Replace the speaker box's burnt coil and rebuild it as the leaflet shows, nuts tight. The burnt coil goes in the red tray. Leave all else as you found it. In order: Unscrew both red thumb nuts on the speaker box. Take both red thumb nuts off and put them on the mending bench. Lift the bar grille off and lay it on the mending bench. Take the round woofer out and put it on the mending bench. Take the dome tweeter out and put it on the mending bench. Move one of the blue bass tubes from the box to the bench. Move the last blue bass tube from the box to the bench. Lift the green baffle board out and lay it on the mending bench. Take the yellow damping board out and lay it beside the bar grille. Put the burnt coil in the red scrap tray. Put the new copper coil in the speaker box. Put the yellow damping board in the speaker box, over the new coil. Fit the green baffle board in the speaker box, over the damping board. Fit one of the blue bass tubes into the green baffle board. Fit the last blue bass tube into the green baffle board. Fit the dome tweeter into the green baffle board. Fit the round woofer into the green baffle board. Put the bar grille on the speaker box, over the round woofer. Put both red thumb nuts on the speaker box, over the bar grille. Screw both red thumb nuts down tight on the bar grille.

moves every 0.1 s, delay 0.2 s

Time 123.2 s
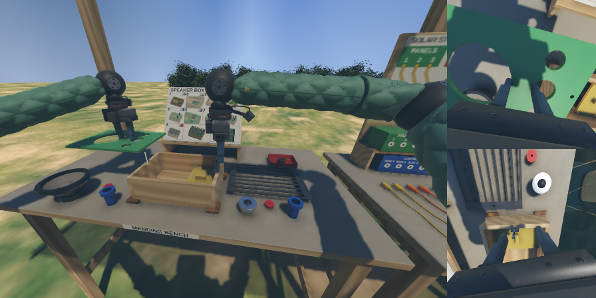C525 R503560359498600501509501400058e627516334 L405557396500600500599500485041e326538304

R547510480499487499500e540517478 L550497480
R547510479499486499500e541520476 L550498479
R548510479500486500500e541521473 L551498479e518491522
R548509480500487500500e540521470 L551498480e520490524
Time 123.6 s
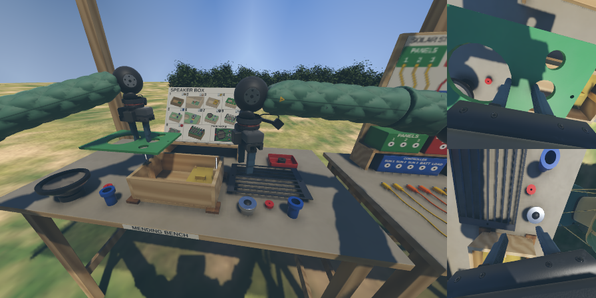C525 R523565350499600500529500404058e646523323 L426556387500600500599500485041e331535311

R547509481500487499500e538521469 L551498480e522490526
R544511481500487499500e535521468 L549499480e523492526
R541510482500488499500e532520468 L549500481e526491527
R535509485500490500500e527517470 L546500482
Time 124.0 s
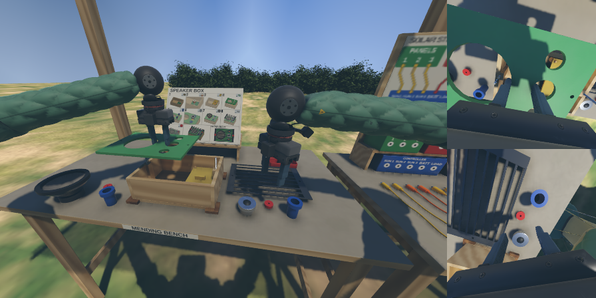C525 R540570343499600500546501411058e659529313 L445557380500600500599500485041e337531318

R527509488499492500500 L539501484
R520508491499495499500 L531503487
R510504495500497499500 L520506491
L512507494
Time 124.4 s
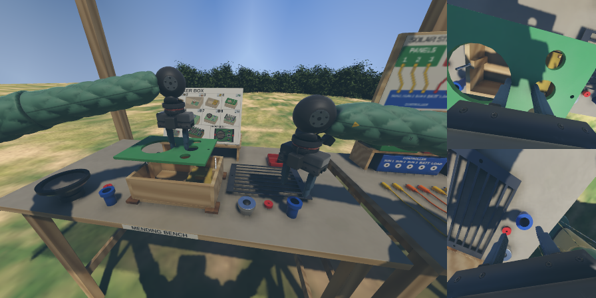C525 R554574337499600500558500418058e671536299 L463557373500600500599500485041e346527328

L504504497
hold
hold
hold
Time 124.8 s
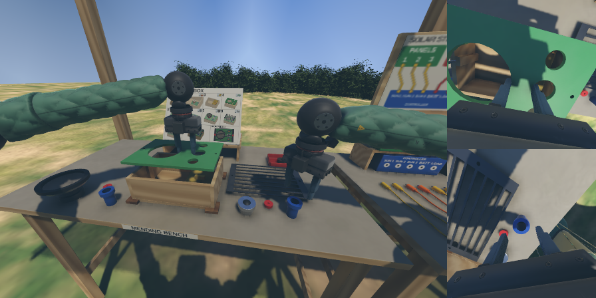C525 R555575337500600500559500419058e673537296 L468560371501600500599499485041e350527331

hold
L500498499500500501500
L499499499
R499499500 L498499499
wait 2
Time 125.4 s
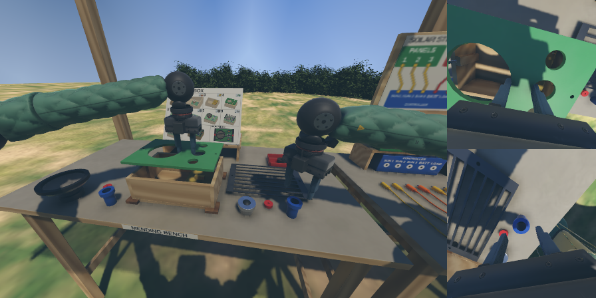C525 R555575337500600500559500419058e673537296 L467561371500600500599500485041e350527331

hold
L500499499
L500500499
L500503499
L500504499
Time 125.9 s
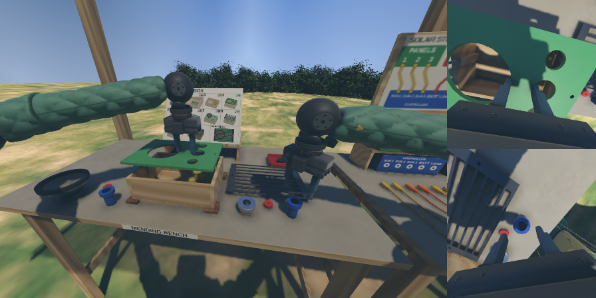C525 R555575337500600500559500419058e673537297 L467561371500600500599500485041e350528331

hold
hold
hold
R500509498 L499508498
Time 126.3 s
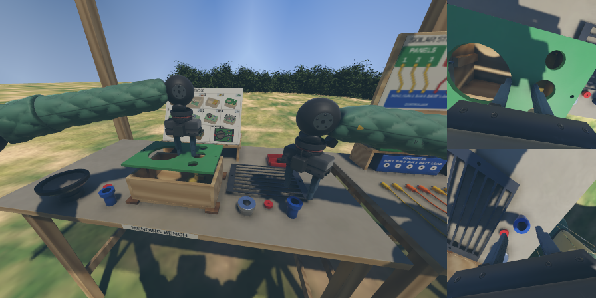C525 R555575337500600500559500419058e673537297 L467563371500600500599500485041e350528331

R500520498500501500500 L499517499
R500524499 L500520500e499510503
R500521500 L500517499e499507502
R500515499 L500513498
